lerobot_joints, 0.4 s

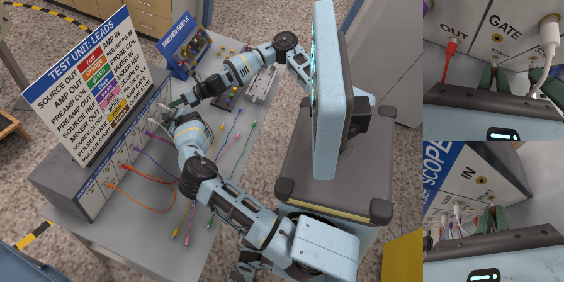R joints 113 49 -116 101 -144 25 -74, 630 -208 970, 72 36 -59, 0 -85 -53, 13. L joints 106 -11 -117 61 -134 46 -67, 632 -145 918, 72 -24 -66, 0 -94 34, 13. Torso joints 466. Base. Camera 256 506 1895, 14 -55 -82, -92 -38 10
{"right_j1.pos": 113.2, "right_j2.pos": 49.3, "right_j3.pos": -115.8, "right_j4.pos": 101.1, "right_j5.pos": -144.0, "right_j6.pos": 25.2, "right_j7.pos": -74.3, "right_grip.pos": 12, "left_j1.pos": 106.3, "left_j2.pos": -11.3, "left_j3.pos": -117.4, "left_j4.pos": 61.3, "left_j5.pos": -134.5, "left_j6.pos": 46.1, "left_j7.pos": -67.4, "left_grip.pos": 12, "t1.pos": 466.2, "forward.pos": 0.0, "left.pos": 0.0, "turn_left.pos": 0.0}

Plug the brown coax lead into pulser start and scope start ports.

{"right_j1.pos": 113.8, "right_j2.pos": 47.1, "right_j3.pos": -116.9, "right_j4.pos": 97.0, "right_j5.pos": -141.1, "right_j6.pos": 23.0, "right_j7.pos": -75.9, "right_grip.pos": 0, "left_j1.pos": 105.0, "left_j2.pos": -12.5, "left_j3.pos": -117.2, "left_j4.pos": 55.7, "left_j5.pos": -132.5, "left_j6.pos": 43.1, "left_j7.pos": -71.0, "left_grip.pos": 0, "t1.pos": 466.2, "forward.pos": 0.0, "left.pos": 0.0, "turn_left.pos": 0.0}
